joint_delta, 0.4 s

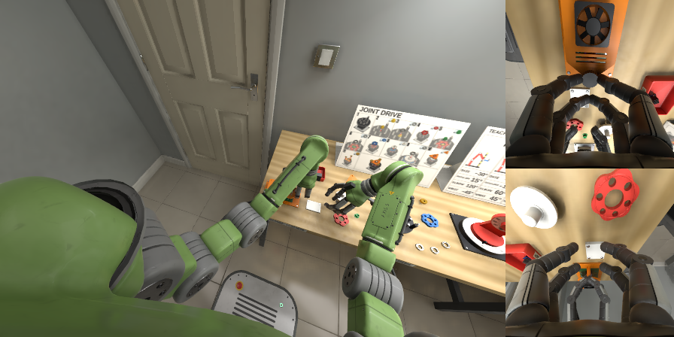R joints 10 -4 59 58 143 156 -66, 517 -161 61, -1 46 -89, -100 -3 0, 31, tips 19 -24 147, 18 24 146, -18 23 146, -18 -23 147. L joints -27 12 46 59 66 -151 -86, 520 -42 61, 1 -8 -100, 100 5 1, 18, tips 19 17 145, 18 -17 145, -18 -5 145, -18 5 146. Torso joints 624. Base. Camera 106 26 684, 58 22 -79, 35 -94 0

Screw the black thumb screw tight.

R500503478512515481512499i500500500m500500500r500500500 L499497496493517486280485t500470484i502540475m500540469r500459468 T510 B500500500
